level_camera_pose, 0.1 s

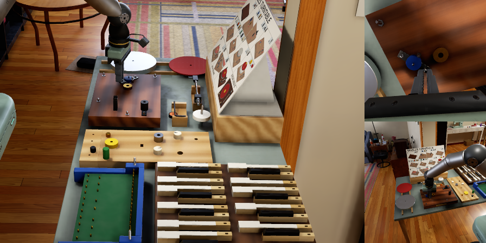R -173 846 1692, 0 100 0, -20 0 -98, 7. Base. Camera 1673, 2 51 86, 100 -5 0
R457712673500600500480500402007 B500500500

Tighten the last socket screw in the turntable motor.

R457712672500600500492500400000
